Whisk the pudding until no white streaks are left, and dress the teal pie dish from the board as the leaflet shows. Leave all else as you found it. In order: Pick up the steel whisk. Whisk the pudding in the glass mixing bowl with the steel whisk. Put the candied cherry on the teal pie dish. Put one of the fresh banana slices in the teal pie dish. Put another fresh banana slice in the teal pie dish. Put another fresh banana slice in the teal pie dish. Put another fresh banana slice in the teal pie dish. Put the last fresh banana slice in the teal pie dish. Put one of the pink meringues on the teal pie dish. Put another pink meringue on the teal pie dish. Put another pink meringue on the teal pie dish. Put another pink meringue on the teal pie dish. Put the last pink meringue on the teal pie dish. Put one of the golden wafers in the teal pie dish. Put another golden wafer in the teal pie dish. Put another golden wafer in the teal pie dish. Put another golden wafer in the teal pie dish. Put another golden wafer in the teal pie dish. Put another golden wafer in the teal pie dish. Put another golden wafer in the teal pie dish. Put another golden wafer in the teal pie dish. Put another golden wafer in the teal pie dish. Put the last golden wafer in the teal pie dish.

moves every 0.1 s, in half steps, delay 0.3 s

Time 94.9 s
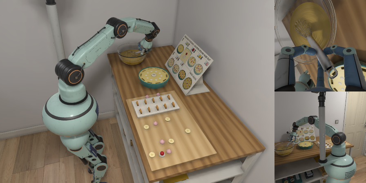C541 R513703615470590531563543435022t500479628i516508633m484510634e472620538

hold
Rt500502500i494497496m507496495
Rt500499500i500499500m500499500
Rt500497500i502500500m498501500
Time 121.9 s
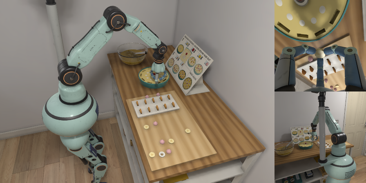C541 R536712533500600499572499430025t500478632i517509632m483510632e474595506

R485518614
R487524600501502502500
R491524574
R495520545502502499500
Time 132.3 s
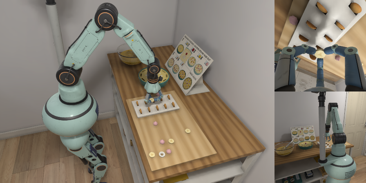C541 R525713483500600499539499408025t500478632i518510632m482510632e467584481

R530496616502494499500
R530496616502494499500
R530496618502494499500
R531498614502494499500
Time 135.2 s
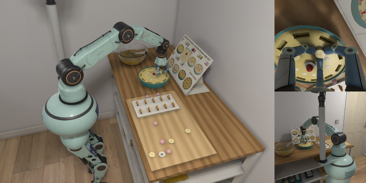C541 R547725571500600500552500415025t500478632i517509632m482509631e482623527

Rt500494500i505502500m496503500
Rt500494500i507504500m494504500
Ri505503500
Ri503503500
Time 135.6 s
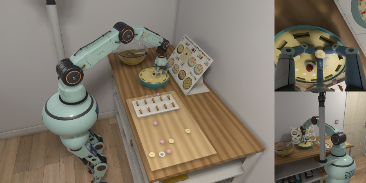C541 R547725571500600500552500415030t500476632i519510632m480510632e482623527

hold
R500492500
R499482498
R501464491
R502450480
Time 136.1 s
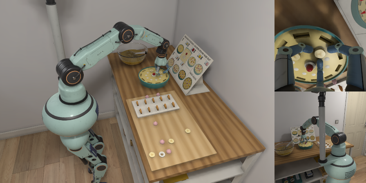C541 R547725571500600500552500415042t500471632i525514632m475514632e482623527

R507442456
R512444431500498500500
R516458409
R518472394
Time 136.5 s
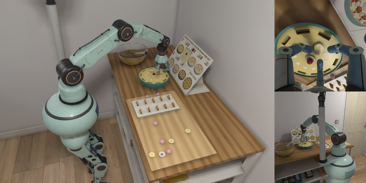C541 R547717569501600500552500415042t500471632i525515632m475514632e481618525

R520486387
R520494383
R520500383498498501500
R519502385
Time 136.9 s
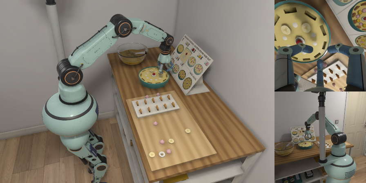C541 R551708550501600501553500415042t500471632i525515632m475514632e480607514

R519504385
R520506383
R520506381
R518504383498498501500
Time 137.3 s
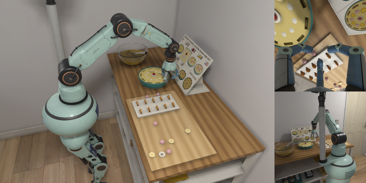C541 R555707525501600500554500416042t500471632i525515632m475514632e482603502

R520504383
R521506385
R520508383
R520508383
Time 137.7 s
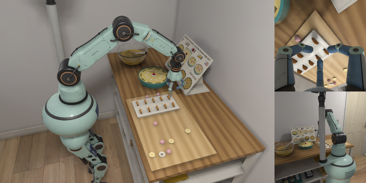C541 R560708499500600500554500416042t500471632i525515632m475514632e485602489

R518510383
R519512385500498500500
R520520387
R519530392
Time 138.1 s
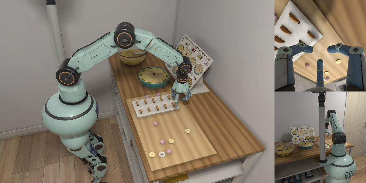C541 R565710473500600500554500416042t500471632i525515632m475514632e488606477

R516544403497500499500
R514554418
R510548445
R506534467
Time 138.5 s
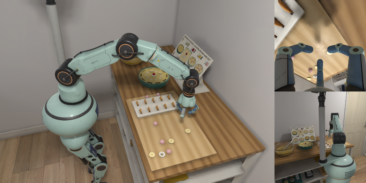C541 R569714448500600501555501417042t500471632i525515632m475514632e492615464

R504516484
hold
hold
hold
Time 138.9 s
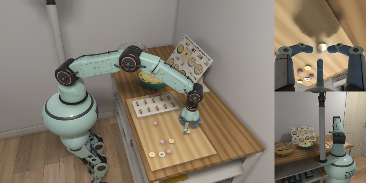C541 R572724435500600500555500417042t500471632i525515632m475514632e495626457

R503510501
R507520502
R509530503500498500500
R509534501
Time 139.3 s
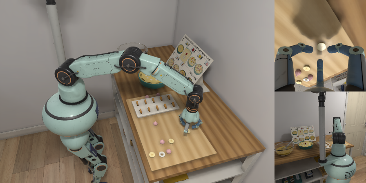C541 R572725434500600500555500417042t500471632i525515632m475514632e495627457

R506526500500500500500
R500516500
R500506500
hold
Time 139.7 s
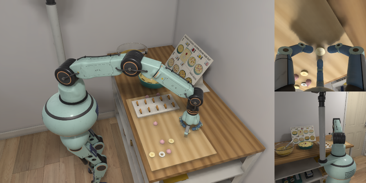C541 R574731435500600500556500417042t500471632i525515632m475514632e497632457

hold
hold
R500504500
R500508500
R500500500t500497501i499500500m501500500
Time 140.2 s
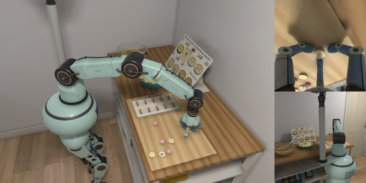C541 R574733435500600500556500417042t500471632i525515632m475514632e498634457

Rt500502500i495497499m504498499
Rt500505498i492495497m507496497
Rt500507498i492495497m508496497
Rt500505498
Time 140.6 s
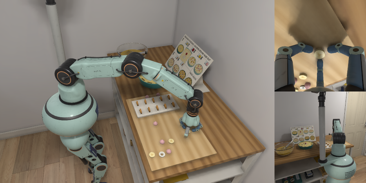C541 R574733435500600500556500417042t500470632i525514632m475514632e498634456

Ri498499499m502499499
Rt500502500i497498500m504498500
Rt500499502i500500502m501500502
Rt500499501i500500501
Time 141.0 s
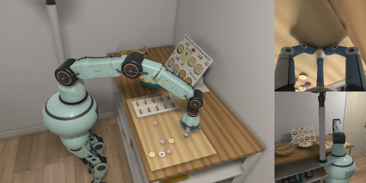C541 R574733435500600500556500417026t500476630i517510629m483510629e498634457

R498502501
Rt500503500i497499500m503498500
Rt500503500
hold
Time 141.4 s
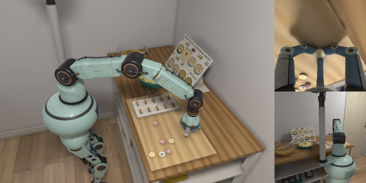C541 R574733435500600500556500417027t500476631i517510631m483510631e498634457

hold
R500494500i498498499
R500484500
R498466507
R493450517
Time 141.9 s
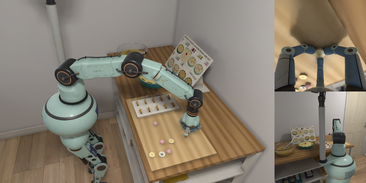C541 R574733435500600500556500417025t500477632i517510631m484510632e498633457

R483442541500496500500
R476442564501494502500
R468450585501494502500
R461464598500492500500
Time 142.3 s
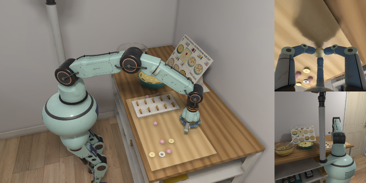C541 R572724438500600500556500417025t500477632i517509632m484509632e496628458

R458478607500490500500
R458486607501492502500
R458490607501492502500
R458494609501492502500
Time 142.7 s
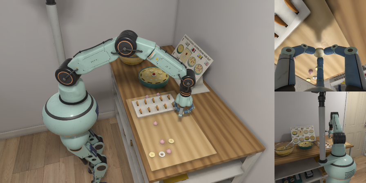C541 R564715457501600500561499421025t500477632i517509632m484509632e490611468

R456496610501490502500
R458496609501490502500
R456494610503492501500
R456496610503492501500
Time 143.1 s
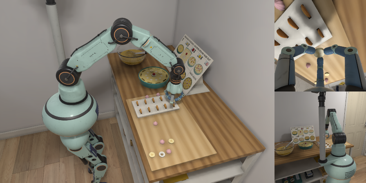C541 R555713481500600499566499425025t500477632i517509632m484509632e484601480

R458496607500490500500
R458498607500490500500
R458496609503492501500i497500499m502500499
R458498607503492501500
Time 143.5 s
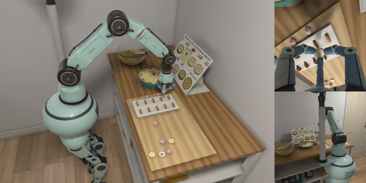C541 R545712505500600499571500430024t500477632i517509632m484509632e479595491

R456498610501490502500t500503499i497498499m504499498
R456498610501490502500
R458502607502492499500
R458508607502492499500
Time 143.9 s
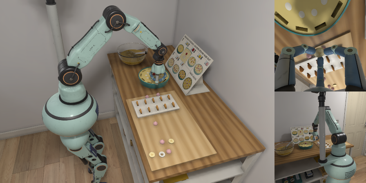C541 R535711528500600499576500435024t500478632i516510632m484510632e473593502

R460518602501492502500i496498498m503498499
R465526588501492502500
R474524565502494499500
R485518538
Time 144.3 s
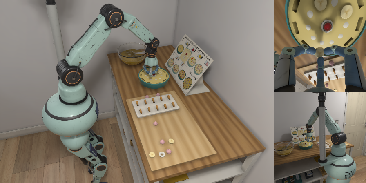C541 R525713552500600499580499440023t500478632i516509632m485510631e469594514

R493510517
hold
hold
R500500500
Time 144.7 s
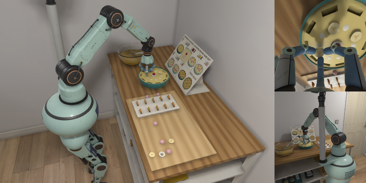C541 R520717564500600499582500443023t500478632i516509632m485510632e468599522

R500502500
R500510500500498500500
R502520499
R502528499
R499530498
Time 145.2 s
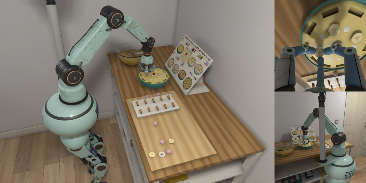C541 R520718565500600500582500443023t500478632i516509632m485510632e468599523

R499522498i497499498m503497497
R500512500502500499500
R500510500
hold
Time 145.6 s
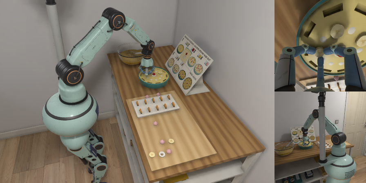C541 R520724564500600499582500443023t500478632i516509632m485510632e470602524

Ri498499501m503498499
hold
R500500500500500500500
hold
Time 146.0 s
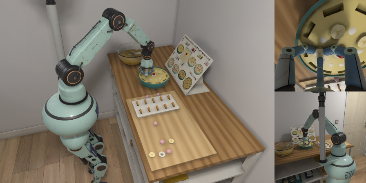C541 R520724565500600500582500443023t500477632i515509630m484509631e470602524

hold
hold
R500500500
hold
